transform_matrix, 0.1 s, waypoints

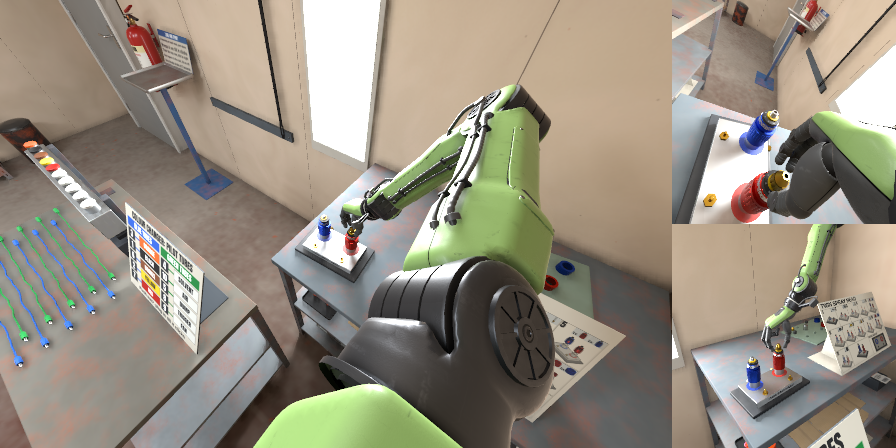R 377 -505 986, -1 1 -100, 94 -35 -1, 32, tips 15 23 124, 24 71 126, 6 70 125, -10 40 66. Base. Head -52 50. Camera 97 -61 1630, 39 -51 -77, -79 -61 0
matrix: 0.351 0.936 -0.008 0.377 0.936 -0.351 0.009 -0.505 0.005 -0.011 -1.000 0.986; gripper: 0.032; thumb: 0.015 0.023 0.124; index: 0.024 0.071 0.126; middle: 0.006 0.070 0.125; ring: -0.010 0.040 0.066
base: 0.000 0.000 0.000
head: -0.909 0.873

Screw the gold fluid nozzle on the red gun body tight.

matrix: 0.171 0.985 -0.002 0.377 0.985 -0.171 -0.003 -0.505 -0.003 -0.001 -1.000 0.986; index: 0.024 0.071 0.125
head: -0.904 0.876
